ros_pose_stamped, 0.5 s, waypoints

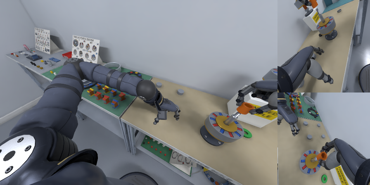R 495 -209 251, -3 3 -100, 73 68 0, 24, tips 15 27 124, 24 65 125, 6 66 125, -10 43 56, -22 42 51. L 406 35 103, -7 -6 -100, -68 73 0, 96, tips 15 10 124, 24 -104 125, 6 -104 125, -10 -40 66, -21 -39 60. Base. Camera 123 38 521, 64 34 -69, 47 -88 0
right_pose: {position: {x: 0.4952, y: -0.2086, z: 0.2506}, orientation: {x: -0.398, y: -0.917, z: -0.006, w: 0.018}}
right_gripper: {position: 0.0236}
right_thumb: {thumb_x: 0.0152, thumb_y: 0.0270, thumb_z: 0.1240}
right_index: {index_x: 0.0237, index_y: 0.0651, index_z: 0.1255}
right_middle: {middle_x: 0.0057, middle_y: 0.0663, middle_z: 0.1252}
right_ring: {ring_x: -0.0101, ring_y: 0.0431, ring_z: 0.0557}
right_little: {little_x: -0.0221, little_y: 0.0421, little_z: 0.0508}
left_pose: {position: {x: 0.4059, y: 0.0347, z: 0.1031}, orientation: {x: 0.366, y: -0.929, z: 0.017, w: 0.042}}
left_gripper: {position: 0.0960}
left_thumb: {thumb_x: 0.0148, thumb_y: 0.0100, thumb_z: 0.1236}
left_index: {index_x: 0.0239, index_y: -0.1040, index_z: 0.1246}
left_middle: {middle_x: 0.0063, middle_y: -0.1042, middle_z: 0.1253}
left_ring: {ring_x: -0.0098, ring_y: -0.0401, ring_z: 0.0661}
left_little: {little_x: -0.0214, little_y: -0.0393, little_z: 0.0600}
base: {forward: 0.0000, left: 0.0000, turn_left: 0.000}

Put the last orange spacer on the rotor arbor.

right_pose: {position: {x: 0.4957, y: -0.2089, z: 0.2126}, orientation: {x: -0.397, y: -0.917, z: -0.007, w: 0.018}}
right_gripper: {position: 0.0092}
right_thumb: {thumb_x: 0.0162, thumb_y: 0.0435, thumb_z: 0.1198}
right_index: {index_x: 0.0225, index_y: 0.0565, index_z: 0.1232}
right_middle: {middle_x: 0.0055, middle_y: 0.0574, middle_z: 0.1220}
right_ring: {ring_x: -0.0104, ring_y: 0.0425, ring_z: 0.0560}
right_little: {little_x: -0.0217, little_y: 0.0421, little_z: 0.0507}
left_thumb: {thumb_x: 0.0148, thumb_y: 0.0107, thumb_z: 0.1233}
left_index: {index_x: 0.0238, index_y: -0.1040, index_z: 0.1246}
left_middle: {middle_x: 0.0063, middle_y: -0.1041, middle_z: 0.1251}
left_ring: {ring_x: -0.0099, ring_y: -0.0400, ring_z: 0.0659}
left_little: {little_x: -0.0212, little_y: -0.0394, little_z: 0.0600}
